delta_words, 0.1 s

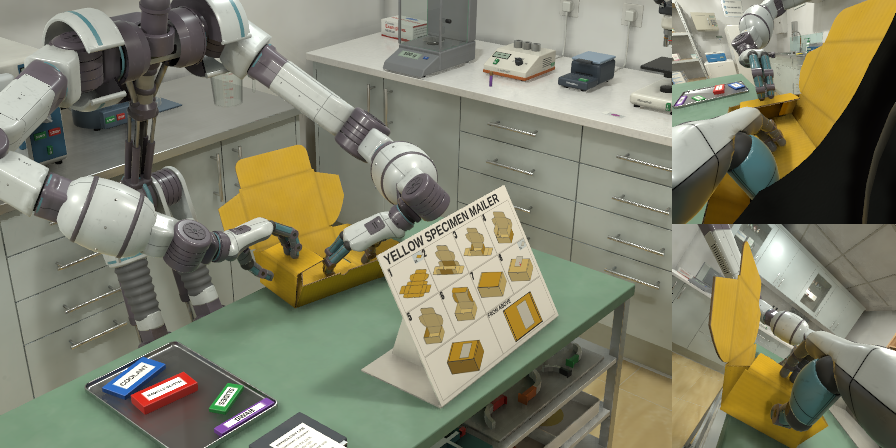R -152 941 1825, 47 82 33, 67 -57 47, 49, tips 21 24 153, 30 93 155, 6 94 155. L 5 999 1921, -30 88 36, 84 7 54, 83, tips 24 -7 154, 30 -110 155, 7 -110 154. Base. Camera 1905, -1 42 91, 100 2 0

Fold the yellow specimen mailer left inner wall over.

R right 1 down 3 near 1 tipaway 0 open 1t500498500i500502500m500498500 L down 7 away 1 tipaway 0 open 1t498501500i500500500m499500501 B500500500
